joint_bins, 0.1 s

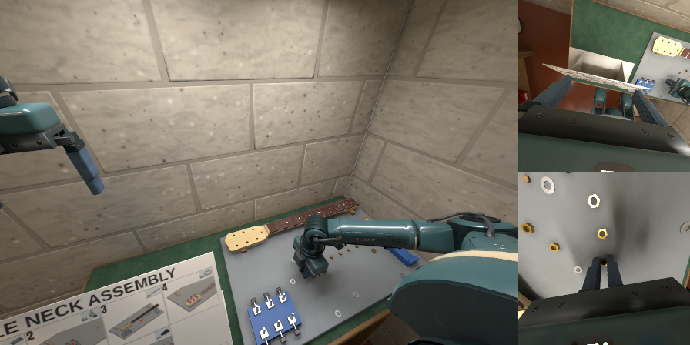R joints 39 65 -70 115 -120 74 -39, 344 -290 28, 1 1 -100, -100 1 -1, 12. L joints 122 42 -91 99 117 -106 60, 414 184 448, 0 0 -100, 0 -100 0, 110. Torso joints 444. Base. Head -22 32. Camera 112 -33 610, 79 -32 -53, -37 -93 0

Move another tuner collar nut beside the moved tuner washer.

128 128 128 128 128 128 128 61 128 128 128 128 128 128 128 255 128 128 128 128 128 128
